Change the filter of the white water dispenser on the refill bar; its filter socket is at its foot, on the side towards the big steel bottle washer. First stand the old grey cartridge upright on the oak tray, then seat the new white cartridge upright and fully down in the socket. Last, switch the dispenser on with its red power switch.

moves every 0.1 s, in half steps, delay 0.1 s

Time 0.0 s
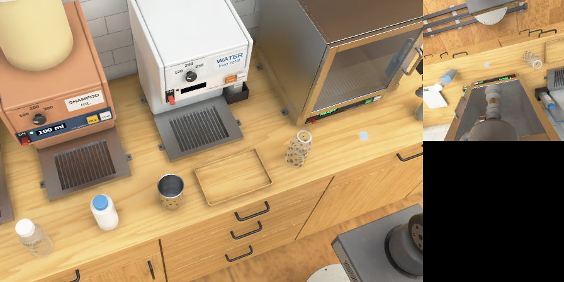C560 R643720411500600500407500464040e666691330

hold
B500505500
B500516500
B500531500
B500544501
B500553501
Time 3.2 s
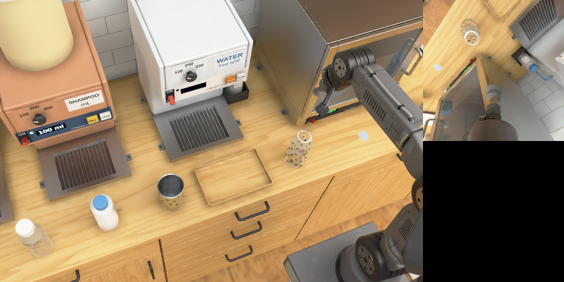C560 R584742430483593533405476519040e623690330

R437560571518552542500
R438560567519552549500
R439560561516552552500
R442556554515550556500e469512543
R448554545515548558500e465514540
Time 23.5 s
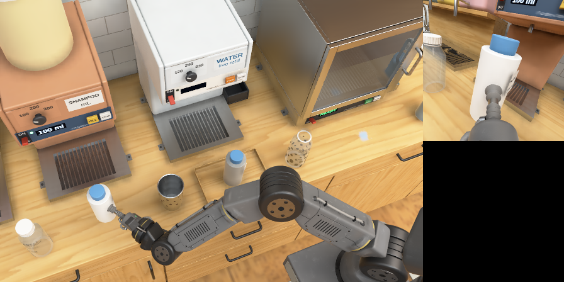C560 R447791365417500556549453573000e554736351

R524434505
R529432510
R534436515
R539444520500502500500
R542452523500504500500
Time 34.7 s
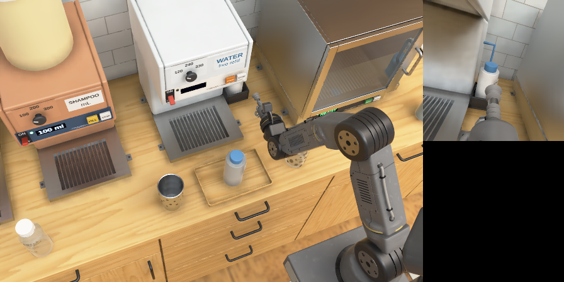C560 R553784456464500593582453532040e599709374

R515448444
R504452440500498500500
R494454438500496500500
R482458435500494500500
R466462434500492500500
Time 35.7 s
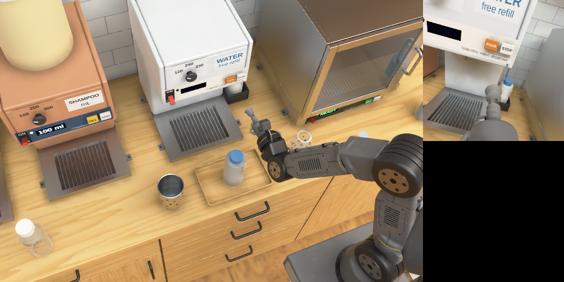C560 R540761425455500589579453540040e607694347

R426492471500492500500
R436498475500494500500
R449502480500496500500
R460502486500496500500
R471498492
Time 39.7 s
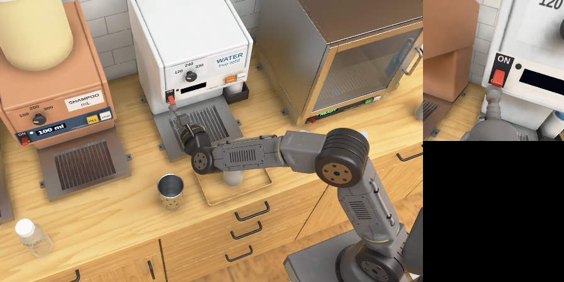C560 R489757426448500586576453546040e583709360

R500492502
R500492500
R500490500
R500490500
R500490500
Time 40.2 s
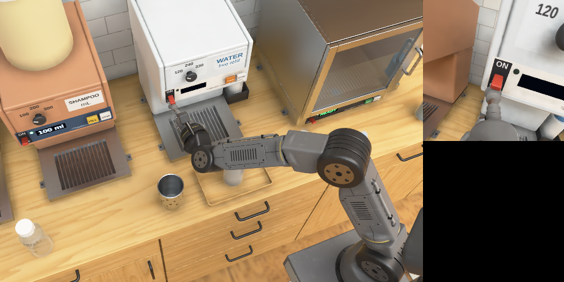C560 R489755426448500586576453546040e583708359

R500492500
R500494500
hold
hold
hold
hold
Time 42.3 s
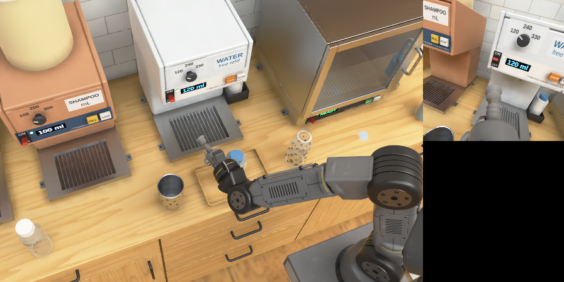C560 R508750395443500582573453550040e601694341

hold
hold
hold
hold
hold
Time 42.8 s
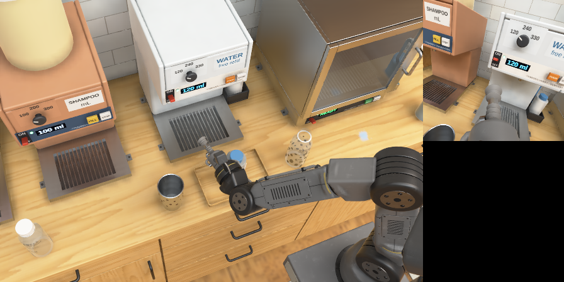C560 R509750395443500582572453551040e603694340

hold
hold
hold
hold
hold
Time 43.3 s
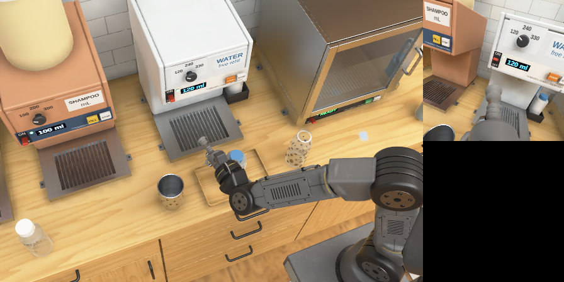C560 R509750395443500582572453551040e603694340

done
